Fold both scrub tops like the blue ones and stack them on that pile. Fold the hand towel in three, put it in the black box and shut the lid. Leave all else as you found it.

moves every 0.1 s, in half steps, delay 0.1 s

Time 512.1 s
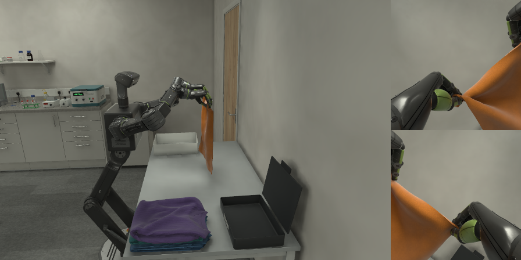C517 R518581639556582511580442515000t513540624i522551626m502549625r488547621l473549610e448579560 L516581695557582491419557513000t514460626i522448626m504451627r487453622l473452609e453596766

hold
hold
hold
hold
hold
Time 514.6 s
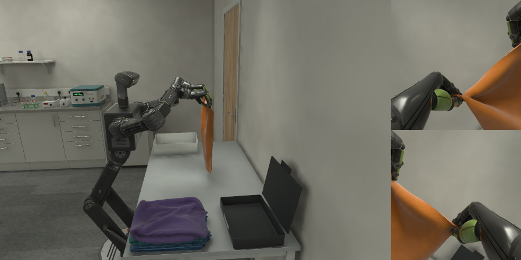C517 R517581639556582511581443515000t513540624i522551626m502549625r488547621l473549610e448579560 L516581695556582491419557513000t514460626i522448626m504451627r487453622l473452609e453596766

R453498497499500507500e486486492 L455496501503500508500
R441496499499500510500 L443496502503500511500
R435496499497500511500 L436496500502500513500
R434496500496500513500 L435498502502500513500
R435496499496500513500 L436500500502500513500
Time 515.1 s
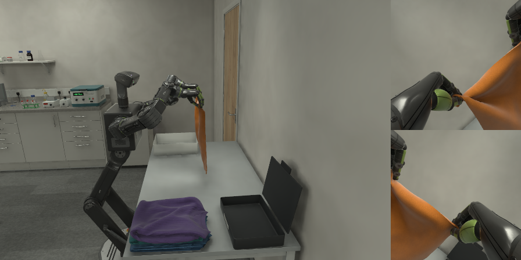C517 R505581639550586510584449516000t513540624i522551626m502549625r488547621l473549610e444576558 L504580695550586492415551514000t514460626i522448626m504451627r487453622l473452609e452593767

R434496500499500513500 L435500499502500513500e493476502
R436498498499500513500 L436498498505500513500e485460505
R438498496497500511500 L435498499505500513500e472448512
R436498498498500514500 L435498499503500514500e466444515
R436496498498500514500 L435496499502500516500e464444515
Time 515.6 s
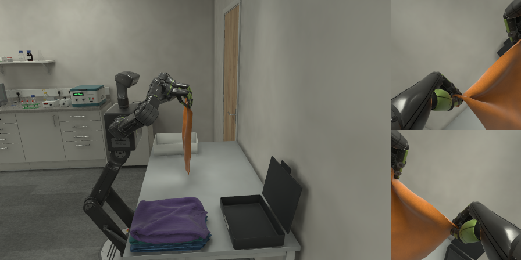C517 R488581639541591508589458517000t513540624i522551626m502549625r488547621l473549610e441572557 L488581694541591494410542514000t514460626i522448626m504451627r487453622l473452609e448584768

R438498499496500516500 L436500500503500517500e461446512
R438502499498500517500 L436504500503500517500e459450511
R435504499498500517500 L435506502502500518500e463458507
R435506499495500517500 L438506502502500518500e473468502
R438510499495500517500 L436508500502500518500e470468502
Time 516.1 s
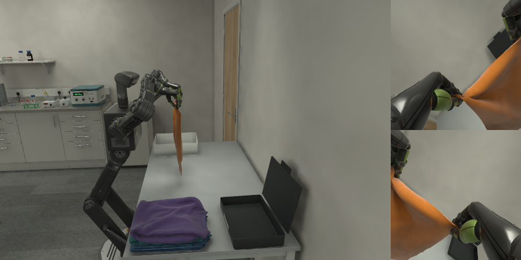C517 R469582638526596506595473518000t513540624i522551626m502549625r488547621l473549610e438567558 L469582694527596496405527515000t514460626i522448626m504451627r487453622l473452609e438570771

R439510500498500517500 L436508498505500518500e473466499
R439512500498500517500 L436510498505500518500e476472499
R443514499498500517500 L439514497503500517500e470472502
R453512500498500514500 L450512500502500516500e475480504
R463506501497500511500 L463508501500500511500
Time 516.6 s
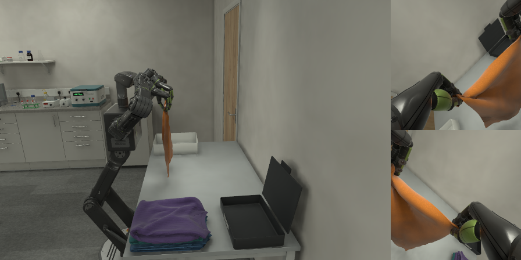C517 R454585638512599503597488519000t513540624i522551626m502549625r488547621l473549610e435563559 L453585693513599499402513515000t514460626i522448626m504451627r487453622l473452609e431562771

R480504501 L479506502
L492502500
hold
R499498499
hold
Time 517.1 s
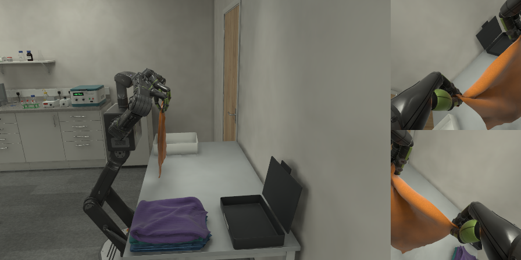C517 R450586638508600502598491519000t513540624i522551626m502549625r488547621l473549610e435562560 L449586694509600499402509515000t514460625i522448626m504451627r487453622l473452609e429561771

R497500500 L497502500501502501500
R497514503 L496514499502502504500
R500530506500502503500 L499530499500502506500
R504546504500502506500 L503548500502502507500
R513554504500500506500e513518495 L513558501502500507500
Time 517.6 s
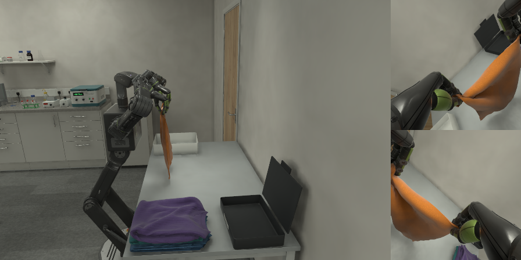C517 R450591639507600502598493518000t513540624i522551626m502549625r488547621l473549610e436562560 L449590693507600499401507516000t514459625i522448626m504451627r487453622l473452609e430562772

R531550502e514524494 L530552501
R545542502 L545544502
R551538501500500500500 L552538503
R551538499 L552536503
R550540500500500497500 L550538503500500497500
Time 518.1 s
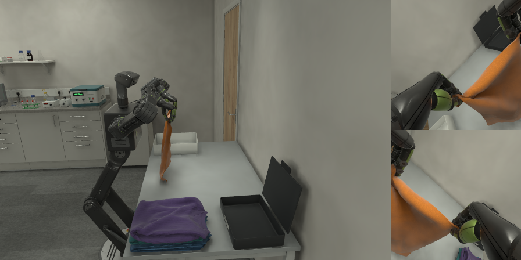C517 R461603639505600501598495518000t513540624i522551626m502549625r488547621l473549610e440569559 L460604694504600500401504516000t514459625i522448626m504451627r487453622l473452609e436570773

R548542499500500494500 L547542503500500494500
R548542499 L545544502
R550540500503500494500 L547544500498500496500
R551540499503500494500 L550542500498500493500
R551540499501500496500 L551540501e510528504
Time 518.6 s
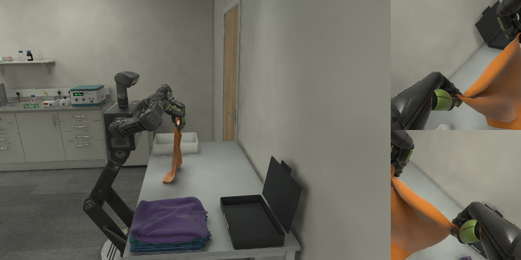C517 R475615639508600502598492518000t513540624i522551626m502549625r488547621l473549610e445578557 L474616694507600499402507516000t514459625i522448626m504451627r487453622l473452609e440579775

R550542500500500494500 L550542503500500494500e509526503
R547542500501500493500e508524500 L547542503
R545542502501500493500 L545544502500500494500
R545540499501502493500 L547544500498500493500
R545542499503500491500 L547544500497500492500
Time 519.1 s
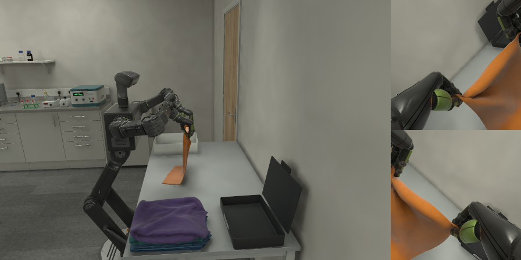C517 R488627639512599502598488518000t513540624i522551626m502549625r488547621l473549610e448586557 L487628694511599499402511516000t514459625i522448626m504451627r487453622l473452609e443587775

R547544500504500490500 L547544500498500490500
R547544500503500489500 L545544502498500487500
R545544502503500489500 L545544502498500487500
R545544502503500489500 L545544504497498489500
R547546503503500489500 L544544503498498490500
